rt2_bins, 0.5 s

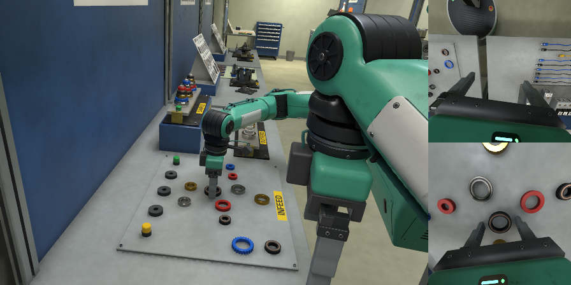R 548 -123 18, 0 0 -100, -16 99 0, 69. L 320 389 293, 0 -1 -100, 0 100 -1, 110. Camera 380 703 537, 19 -90 -40, -97 -24 7

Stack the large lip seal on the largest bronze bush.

0 128 128 126 128 128 128 187 128 128 128 128 128 128 0
